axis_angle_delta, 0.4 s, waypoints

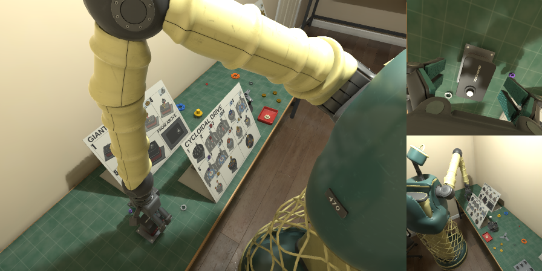R 610 -249 71, 0 0 -100, 64 -77 0, 112. Base. Camera 536 140 880, -19 -64 -74, -96 30 -1

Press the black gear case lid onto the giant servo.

position: 0.0 0.0 0.3; gripper: 11.2
base: 0.0 0.0 0.0
